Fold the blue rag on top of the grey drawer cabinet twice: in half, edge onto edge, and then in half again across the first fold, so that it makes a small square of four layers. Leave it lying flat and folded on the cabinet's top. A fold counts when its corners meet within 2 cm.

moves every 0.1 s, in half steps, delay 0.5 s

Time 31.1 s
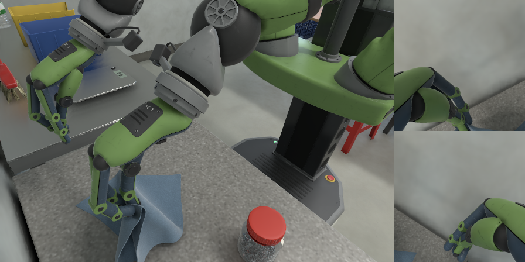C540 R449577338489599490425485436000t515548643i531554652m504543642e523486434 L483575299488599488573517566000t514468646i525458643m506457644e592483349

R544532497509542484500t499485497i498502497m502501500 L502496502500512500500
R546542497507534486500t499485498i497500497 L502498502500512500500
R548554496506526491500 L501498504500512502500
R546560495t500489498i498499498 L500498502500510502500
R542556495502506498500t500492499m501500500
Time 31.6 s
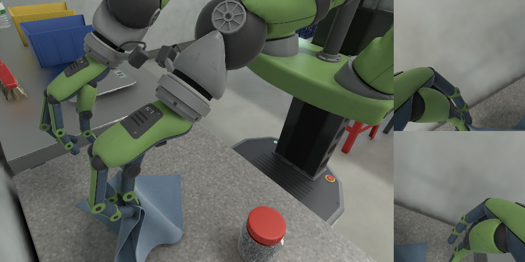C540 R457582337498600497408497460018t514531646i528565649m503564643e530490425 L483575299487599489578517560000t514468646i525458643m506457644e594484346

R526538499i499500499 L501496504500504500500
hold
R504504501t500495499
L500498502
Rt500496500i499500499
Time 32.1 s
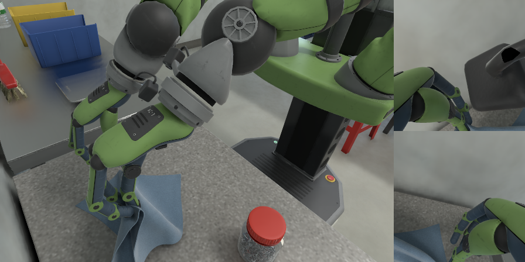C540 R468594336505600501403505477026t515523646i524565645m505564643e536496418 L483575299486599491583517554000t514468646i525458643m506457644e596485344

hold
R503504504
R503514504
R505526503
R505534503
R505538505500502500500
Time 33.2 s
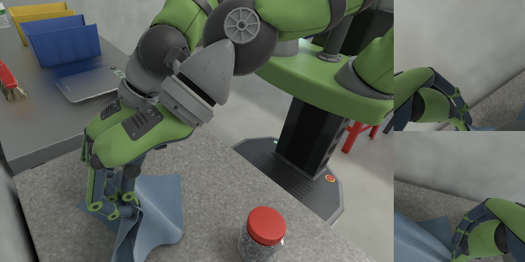C540 R470600336505600501403505477032t514518647i523565644m506564643e537500416 L483575299486599491583517553000t514468646i525458643m506457644e596485343

hold
hold
hold
hold
R501504504t501500500
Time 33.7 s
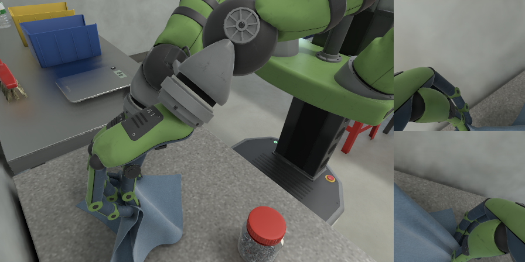C540 R471607336505600501403505477032t514518647i523565644m506564643e538502414 L483575299486599491583517553000t514468646i525458643m506457644e596485343

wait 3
R502506502
hold
hold
Rt501503500i500497500m500498500
R501504504500500498500t500505500i500495500m500496500
R501506504501500496500m500496500
R499506504501500496500t500505500i500496500m500496500
R498504502501500496500t500505500i500496500m500496500
R498504502501500496500t500505500i500496500m500496500
R499504504501500496500t501505500i500496501m500496501
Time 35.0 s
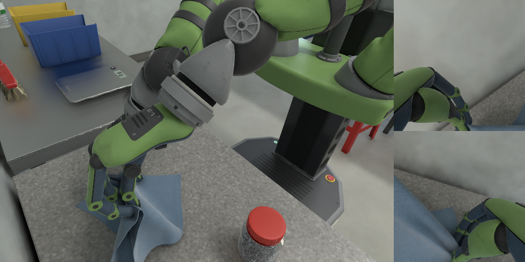C540 R471607336505600501403505477030t515518647i523563644m506563643e538503414 L483575299486599491583517553000t514468646i525458643m506457644e596485343

R499506504501500496500t501505500i500496501m500496501
R501506504501500496500t501505500i500496500m500495500
R501506504501500494500t500505500i500495500m500495500
R501506504503500493500t500505500i500496500m500495500
R499504504i500496500m500495500
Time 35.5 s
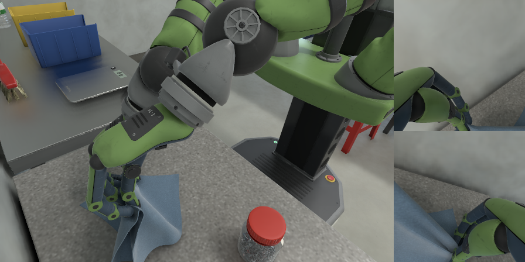C540 R471607336508600502403508477017t514523646i523555643m506556643e535503415 L483576299486599491583517553000t514468646i525458643m506457644e596485343

R498504502501500496500t500505500i500496500m500495500
R500506502t500501500i500496500m500495500
Ri500496500m500500499
R503506504i500499500m500500499
Rt501513500i498495497m500497498
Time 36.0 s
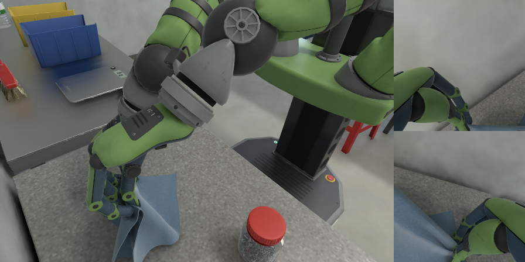C540 R470607336512599502403512478006t515527646i523547643m506549644e532504415 L483575299486599491583517553000t514468646i525458643m506457644e596485343

Rt502526498i497488493m500492496
Rt502536495i495483490m500489495
hold
Rt503535495i493484491m499488495
Rt503535495m498487494
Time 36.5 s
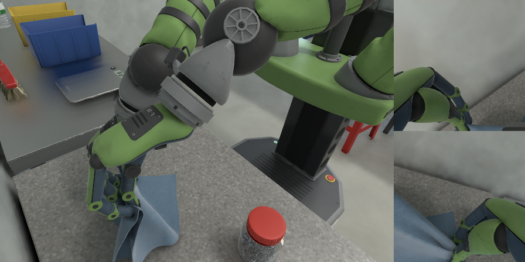C540 R470607336513599502403514478003t515527646i523544644m506546643e531504416 L483575299486599491583517553000t514468646i525458643m506457644e596485343

Ri492485492
R495498507500496502500
R486484509499488504500i493483491 L500498502498496500500
R474468514498480509500i497480489 L503498504498494500500
R464454514497474513500 L503496504498492500500
R458446515495470515500t505533494i495482490 L503496504500490500500
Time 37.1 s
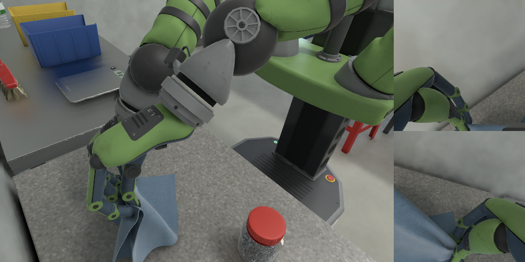C540 R471607336514599502404514477000t513531646i524542643m506547644e531504416 L483575299486599491583517553000t514468646i525458643m506457644e596485343

R454442516493466518500 L500496502500490500500
R452440514493466518500 L500498502500488500500
R453438512491466518500 L500498502500488500500
R455438509491470516500 L503498504500490500500
R458440507489472515500 L502498502500490500500
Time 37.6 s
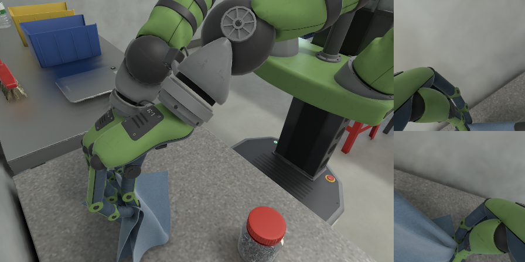C540 R465601337507600502407507464000t512532646i523542644m506547645e530499419 L483575299486598490581517556000t514468646i525458643m506457644e595484345

R462446504489476515500 L502498502498492500500
R464452505490478512500 L502498500498492500500
R468458505492482512500 L502500500500494500500
R473464506494484509500 L504498499500494500500
R478472504493490507500
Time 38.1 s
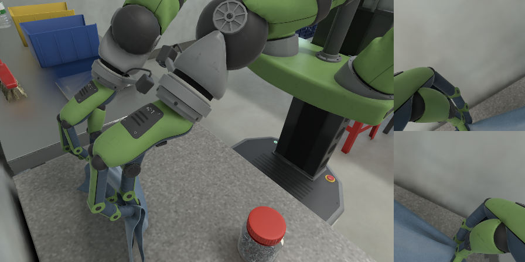C540 R455590339496600498416495445000t511532646i521543644m506547645e526491427 L483575299487599489576517562000t514468646i525458643m506457644e593483348

hold
R491494506498498502500
hold
hold
hold
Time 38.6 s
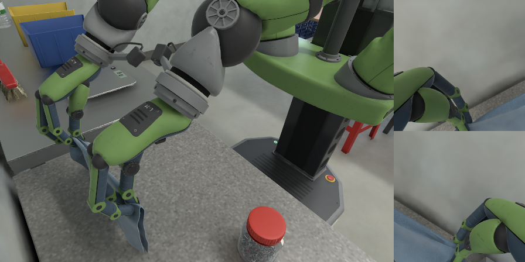C540 R449581338488599490427484434000t511532646i521543644m506547645e522487433 L482575300487598489573517566000t514468646i525458643m506457644e592483350

hold
hold
hold
hold
hold
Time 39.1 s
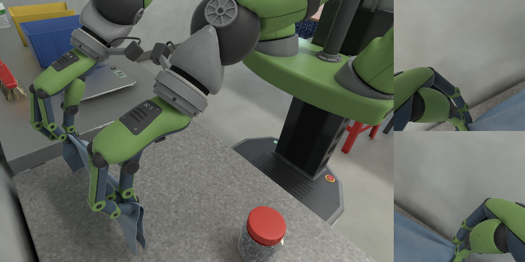C540 R448580338487598489428482433000t511532646i521543644m506547645e522487433 L482575300487598488573518566000t514468646i525458643m506457644e591482350

hold
hold
hold
hold
hold
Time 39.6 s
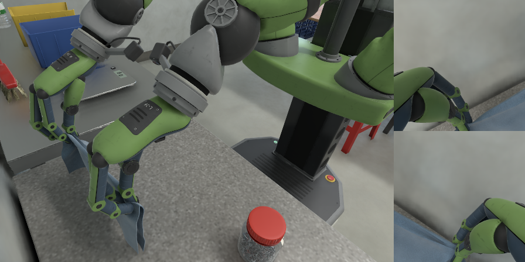C540 R448580338487598489428482433000t511532646i521543644m506547645e522487433 L482575300487598488573518566000t514468646i525458643m506457644e591482350

hold
hold
hold
R496498509
hold
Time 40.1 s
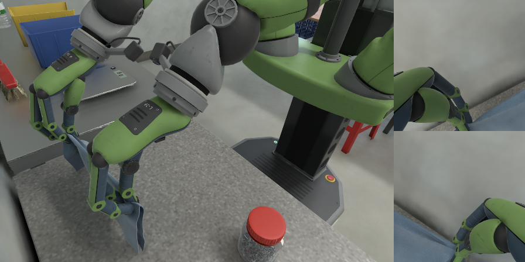C540 R448580338487598489428482433000t511532646i521543644m506547645e522487433 L482575300487598488573518566000t514468646i525458643m506457644e591482350

R497498507 L505500497
R499500504 L504500499
R500500502 L502500500
R502500502 L500500502
R502500502 L500500502
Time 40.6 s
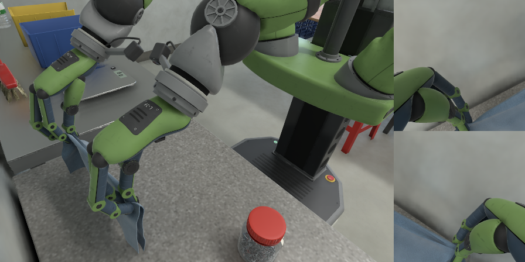C540 R448580338487598489428482433000t511532646i521543644m506547645e522487433 L482575300487598488573518566000t514468646i525458643m506457644e591482350

R502500502
hold
hold
hold
hold
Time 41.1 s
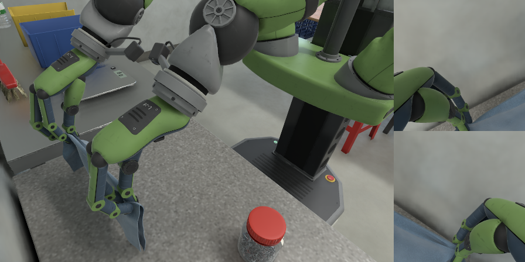C540 R448580337487598489428483433000t511532646i521543644m506547645e522487433 L482575300487598488573518566000t514468646i525458643m506457644e591483350

hold
hold
R509508506496502503500 L511510512498498502500
R517516513491502506500 L519520523496498503500
R531524522488500509500 L532528534495498505500e495476534
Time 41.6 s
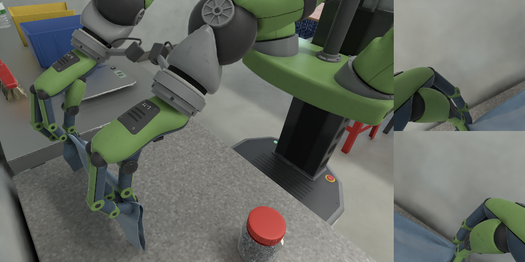C540 R448580337487598489428483433000t511532646i521543644m506547645e522487433 L482575300487598488573518566000t514468646i525458643m506457644e591483350

R537524529486500511500 L539528541495498505500
R544526536488500511500 L548528545495500505500
R548524543488502513500 L553526550495500505500
R551520547490502510500 L556524552
R551518549492500510500e611522455 L554518554
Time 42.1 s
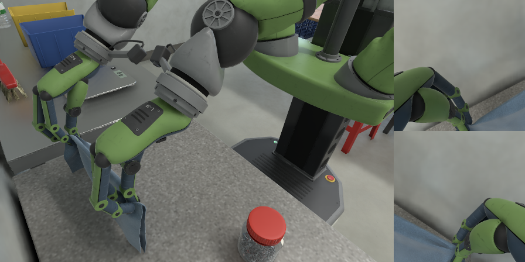C540 R450582339484598485428478434000t511532646i521543644m506547645e529486430 L484578303486598486572520567000t514468646i525458643m506457644e590480354

R551512551m499486493e590514471 L556516552
R551512551499500504500e574506483 L556514554
R551510551e562498491 L556516552
R551514551e554498495 L554520552
R551522549e550504494 L553528548
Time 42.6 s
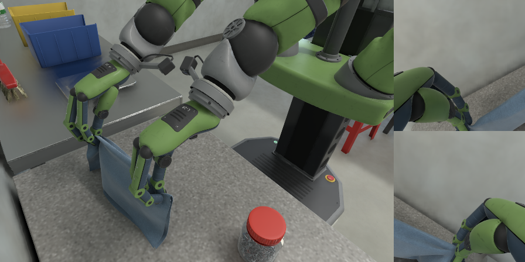C540 R458587346477595478430468436000t511532646i521543644m506547645e554487418 L493583311483597484571524566000t514468646i525458643m506457644e595475356

R551528547e547510492 L551534547
R546532546e543516489 L548538545
R546534544i496481489e540520488 L546540544
R541536541e536522486 L543540540
R538534537e532522489 L541538539
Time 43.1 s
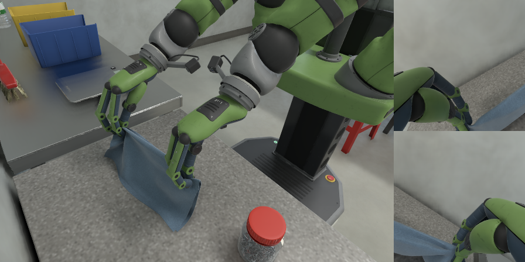C540 R470590357475594476431466437000t510532646i521543644m504547645e568488416 L506588323483597483571524566000t514468646i525458643m506457644e601471355

R534530534t506533495i494482490m501485492e529520490 L536536533
R530526528e525518491 L530532528
R526520525e519514492 L525526523
R521518520e515512493 L521520520
R513510514e509508496 L513512516
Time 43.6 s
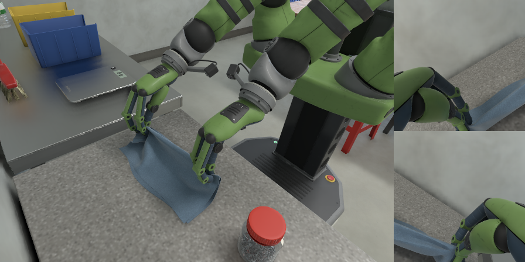C540 R479598365475594477431466436000t511533646i523541643m504547645e577491413 L515596332483597484571524566000t514468646i525458643m506457644e602472353

hold
hold
hold
hold
R503498505i494483490m501485492 L503498504t503466494
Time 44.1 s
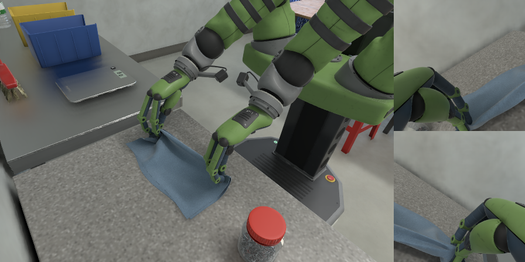C540 R484602370475594477431466436000t511533646i523541643m504547645e582494412 L520602336483597484571524566000t514468646i525458643m506457644e601474351

R506498507t505521498i497492494m502493495 L505498505t502478498i496507495m500504497
R508498509t504499501i500510499m502508498 L507498507t501500501i498490499m500489499
R508496509t503484501i500522501m500513499 L507496507t501515501i500481501m500483500
R506496509t503479500i500520500m500515498 L508496509t501521500i499479500m500485499
R506496509t501482499i499517500m500513499 L506496509i499484500m500486500
R507498507t500493499i499506500m500507500 L506496509t500506499i499493500m500492500
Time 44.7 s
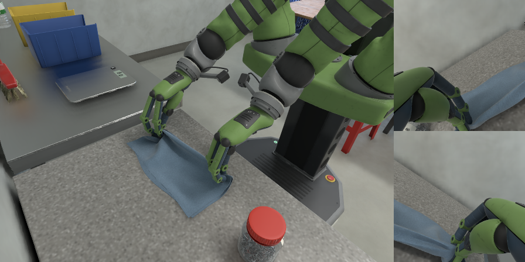C540 R485603370475594477431466436000t511533646i524542643m506548646e583495412 L521602337483597484571524566000t514468646i524457643m506456644e601474351

R507494507t500499500m500502501 L508496509t500501500m500496501
R510484510 L510488508i500501501
R513470514m500499500 L510478510i500501500
R515456515502500498500 L513464514
R515448515505500493500 L515456515
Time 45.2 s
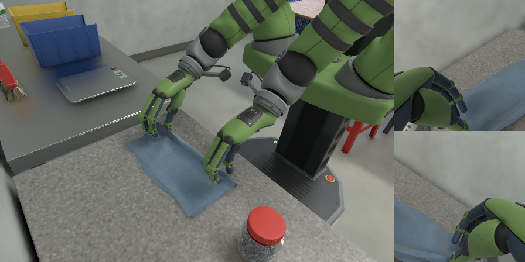C540 R486602372475594477431466437037t515515646i523567644m506567643e584494413 L522602338483597484571524566037t515485646i523433644m506434643e601474352

R510452510512500487500 L513456514505500495500
R506460509517500482500 L510458510508500490500
R501468504520500479500 L505464505512500487500
R500472502518500480500 L503468505514502487500
R500476502516500480500 L503472504512502487500
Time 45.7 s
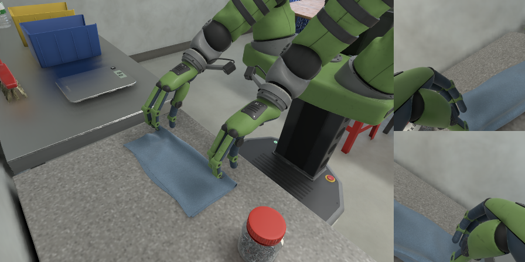C540 R489595374477595478430468436037t515515647i523567644m506566644e585487417 L525596340483597484571524566036t515485647i523434644m506433644e605470354

R500478502515500485500 L501474504510502490500e511482524
R498482502 L501482504507500493500
hold
L500496502
R502498502500500498500
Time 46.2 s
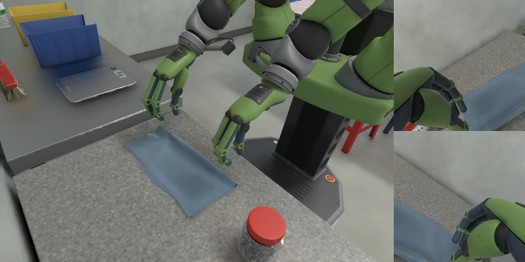C540 R490590375490599491427487433037t515515647i523567644m506566644e571470431 L526590342491599492573512567036t515485647i523434644m506433644e611464358

hold
hold
hold
R498498498502488500500 L500498500500514500500
R493498495504474499500 L498496500502528498500
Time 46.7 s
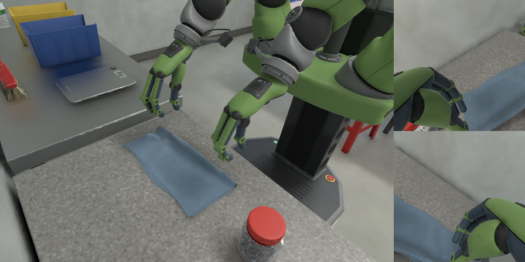C540 R490588375493600494427491433037t515515647i523567644m506566644e564466436 L526588342494600494573509568036t515485647i523434644m506433644e612462361

R486498493504458497500e392484553 L495494497501542496500
R483496489504452497500e368488570 L493494497503550493500
R486494493504456497500e375494569 L495496497501544496500
R489492494502468498500e398498560 L498496498502534498500
R495496497502476498500e413504553 L500496500502524498500
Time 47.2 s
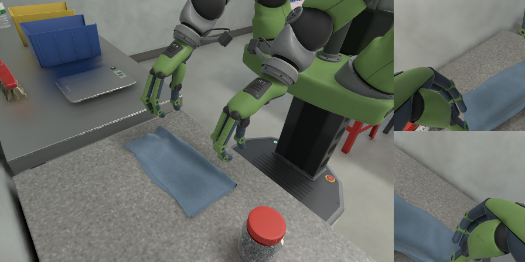C540 R490588375494600495430492429037t515515647i523567644m506566644e559465439 L526588342494600495577508563036t515485647i523434644m506433644e613462360

R495498497502480498500e409510554 L498496500502520498500
R493498497502480498500 L498496498502520498500
R493500495502482498500 L498496498502520498500
R491496496500482498500 L498498500502520498500
R495496495502480500500 L498498500502522498500
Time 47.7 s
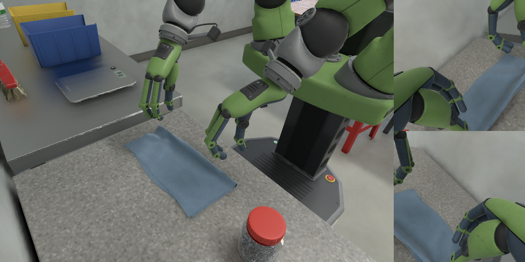C540 R487588373497600497454496411037t515515647i523567644m506566644e537464451 L525588341496600497593505537036t515485647i523434644m506433644e616463357

R493492497502476500500 L496498501502524498500
R493494493502474498500 L496498499502528498500
R493496493502472498500 L496498501502530498500
R492496491502470498500e421564545 L496498499500530498500
R495500485502460498500 L490500502499540496500
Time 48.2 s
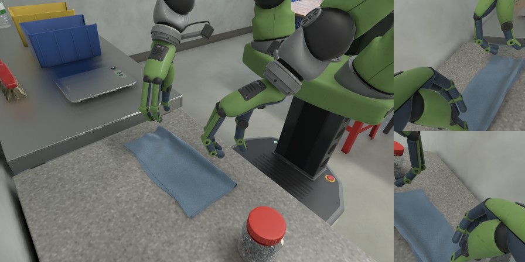C540 R486588372498600498467498406037t515515647i523567644m506566644e516469464 L524587341498600499597503523036t515485647i523434644m506433644e616463357

R493504475504448497500 L480504504499554496500
R490508463504438499500 L471508506499566496500e459532480
R489508457504432499500 L467512507499570496500e449538482
R491510457502430500500 L467512509499570496500e440538488
R493510458502432500500 L467512509499570496500e431538500
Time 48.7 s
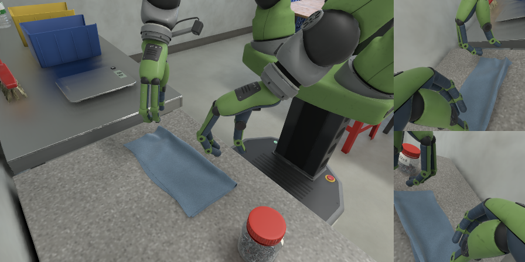C540 R484587370499600500485500401037t515515647i523567644m506566644e497481476 L523587341499600499600501503036t515485647i523434644m506433644e614464356

R492512461502436502500 L469510510499566496500e429538504
R495510464502442502500 L473510508499560496500e431538510
R495510468502450502500 L475508509499552496500e439534511
R499508474502458502500 L479506506500544498500e445532511
R500504480502470502500 L487504505500532498500
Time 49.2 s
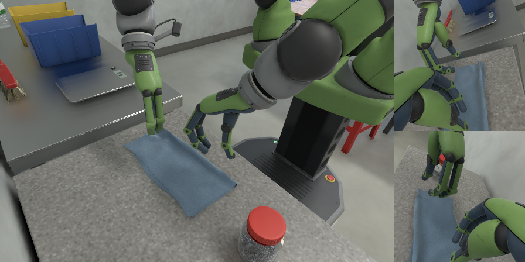C540 R482590361499600503536503407037t515515647i523567644m506566644e481509475 L516590342502600498587497451036t515485647i523434644m506433644e604471354

R500502490 L493502504
hold
R502498502500498500500
hold
hold
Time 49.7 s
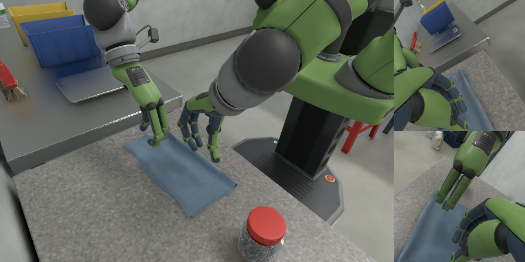C540 R480592356497600504563505422037t515515647i523567644m506566644e480523464 L511592343503600497567495426036t515485647i523434644m506433644e592477356

R510506490 L494506511
R518516480 L484516522
R530526467 L474526534
R533530463 L469532539
R536532458 L468532541498498500500
R535534460 L468534541
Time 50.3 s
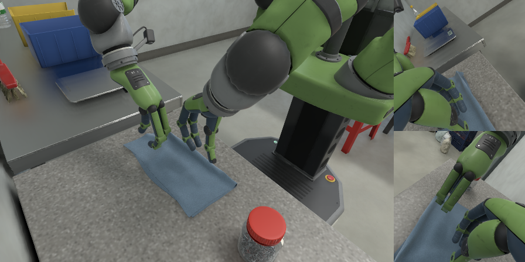C540 R480592355497600504565505424037t515515647i523567644m506566644e480524462 L511592344503600497565495424036t515485647i523434644m506433644e591478356

R530534467 L474534534
R522536477 L481536524
R515534485 L489534515
R509532492 L496532509
R505526497 L499526504
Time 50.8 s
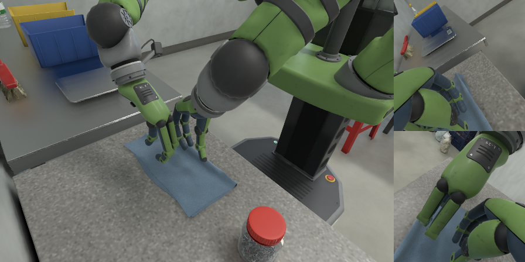C540 R487599347497600504565505424037t515515647i523567644m506566644e483527454 L504599351504600496565495424036t515485647i523434644m506433644e584482359

R504520499 L501520504
L500512502
R502504502
Lt500499500
Rt500501500i501500500
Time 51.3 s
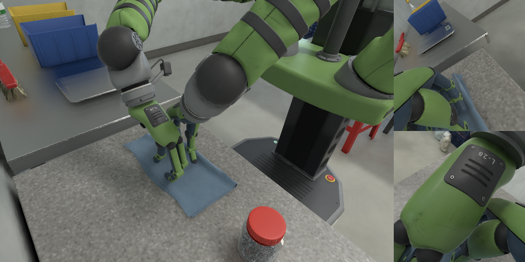C540 R490606343497600504565505424037t515515647i523567644m506566644e484531451 L501606355504600496565494424036t515485647i523434644m506433644e580486359

Rm500501500
Lt500498500i501499501
R500502502502502502500t500505500i500496500m500495500 Lt500495500i500504500m500505500
R502504502m500496500 L502504502498500498500t500495500
R502504502503500504500t500505500i500496500m500495500 Lt500495500i500505500m500505500
R502504502503500504500t500505500i500496500m500496500 L503504504495500497500t500495500i500504500m500505500
R502504502505500503500t500505500i500496501m500496501 L502504502495500497500t500495500i500504500m500505500
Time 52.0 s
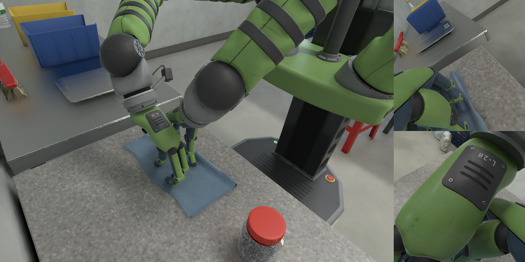C540 R490607343497600504565505424036t515515646i523566643m506566643e484532450 L501607355503600496565495424036t515485646i523434644m506434644e580487359

R502504500505500503500t500505500i500497501m500496501 L500506502t500495500i500504500m500505500
R502504500505500503500t500505500i500496500m500495500 L500504502497500496500t500495500i500504501m500505500
R502506502505500503500t500505500i500496500m500495500 L502504502497500496500t500495500i500503501m500505500
R500506502505500503500t500505500i500496500m500495500 L502506502495500495500t500495500i500504501m500505500
R500504502505500505500t500505500i500497501m500495500 Lt500495500i500504500m500505500
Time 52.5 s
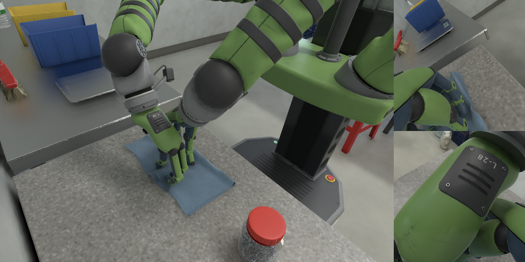C540 R490607343495600506564508424021t515522647i523558643m506558644e485531449 L501607355505600493565492425021t515479647i523442643m506443644e579486360

Rt501505500i500497501m500495500 L502506502495502497500t500495500i500504500m500505500
R502506502505500505500t500505500i500496501m500495501 L502504502495500497500t500495500i500504500m500505500
Rt500505499i500496500m500495500 L502504502497500496500t500495500i500504501m500505500
Ri500496501m500495500 L502506502t500495500i500504501m500505500
Rt501500500i500496501m500494500 Li500504500m500506499
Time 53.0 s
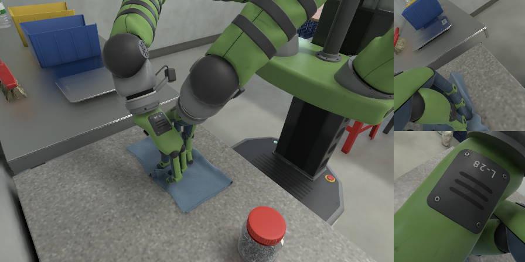C540 R490607343493599509564511424010t514526646i523552643m506551643e486530447 L501607355507599491565489425010t515475646i523449643m506450644e577486363

Ri500498500m500499499 Lt501500500i500505500
R501506504t501513499i499494496m499496497 Lt501493500i499503498m500503498
Rt501527497i497489493m499493495 Lt502480499i497509495m499506496
Rt502537494i495483490m499489494 Lt503467496i496515491m499509494
Lt503464495i496517490m499510494
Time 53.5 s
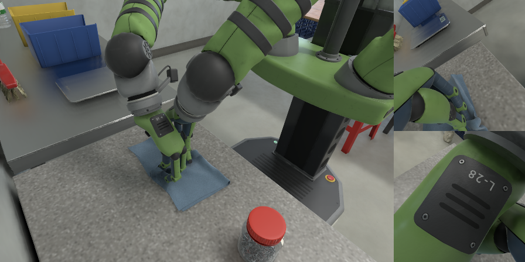C540 R490607343491599510564514424002t515527646i523545644m506544645e487529446 L501607355509599490565486425002t514473646i523456644m506456644e576486364

Lt503464495
Rt502536494i491485493m500487494 Lt504464495i493516491m499512494
Lt506465495i498519490
Li498519490
Ri491485492
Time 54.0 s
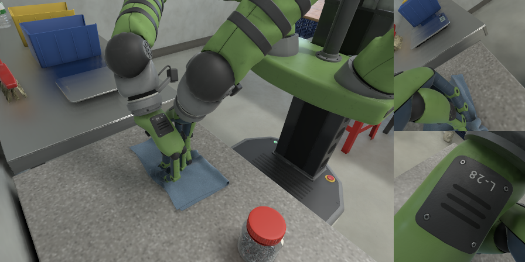C540 R490607343491599511564514424000t515531646i528543642m506545644e487529446 L501607355509599489565486425000t514472646i525458643m506456644e576486365

R500504502 L504504501
R500490502495498495500 L504490501495500495500
R500470502485498489500 L506470499490500490500i495515491e485484554
R502450500476498481500 L506446499482502483500e476476591
R502434500470500475500m498486493 L506428499478502480500m502513493e473474616
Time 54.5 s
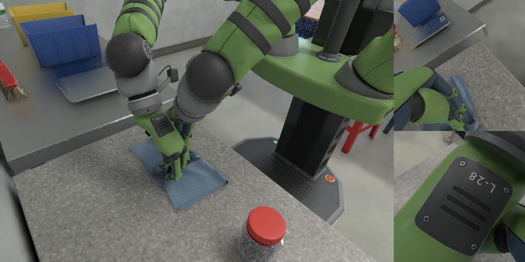C540 R490607343491599511564514424000t515531646i527542643m507545644e487529446 L501607355509599489565486425000t511471646i522459643m504456644e576486365

R507424494465500470500 L512420491475500479500t506466495i494514492m502514493e474478620
R512420487465500468500t502536494 L521420481473500477500m500515493e479484615
R519416476463500471500 L528420470475500479500t506466495i494515492e487488593
R530418465466500472500 L533426464478500480500i495517491e490494578
R535422460468500474500 L535432460480500484500m502516491e494496558
